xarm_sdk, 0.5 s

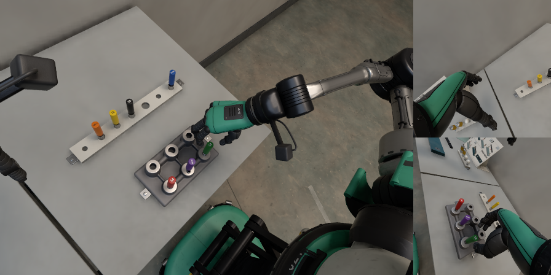R 397 -106 144, -1 4 -100, 77 64 1, 38, tips 15 21 124, 23 73 126, 6 73 126, -10 40 66, -22 39 59. L 587 201 316, 0 0 -100, -100 0 0, 96, tips 15 12 123, 21 -106 124, 4 -106 125, -13 -107 122, -28 -104 102. Camera 344 137 664, 12 -41 -90, -73 -65 20
right.set_servo_cartesian([396.8, -105.8, 144.3, 179.2, -2.0, 130.1])
right.set_gripper_position(332)
right.move_thumb(14.7, 20.5, 124.2)
right.move_index(23.5, 73.1, 125.6)
right.move_middle(6.0, 73.0, 125.7)
right.move_ring(-9.8, 40.3, 66.1)
right.move_little(-21.6, 39.2, 59.0)
left.set_servo_cartesian([586.6, 201.1, 315.9, 180.0, 0.0, -90.0])
left.set_gripper_position(850)
left.move_thumb(15.0, 12.0, 123.1)
left.move_index(21.1, -105.7, 124.2)
left.move_middle(4.0, -106.2, 125.3)
left.move_ring(-12.6, -106.9, 121.5)
left.move_little(-28.1, -104.4, 102.2)

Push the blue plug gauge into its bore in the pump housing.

right.set_servo_cartesian([399.4, -106.9, 148.0, 179.2, -2.0, 128.6])
right.set_gripper_position(331)
right.move_thumb(14.8, 20.5, 124.2)
right.move_index(23.4, 72.5, 125.6)
right.move_ring(-9.9, 40.6, 65.7)
right.move_little(-21.3, 39.2, 58.4)
left.set_servo_cartesian([586.6, 201.0, 315.9, 180.0, 0.0, -90.0])
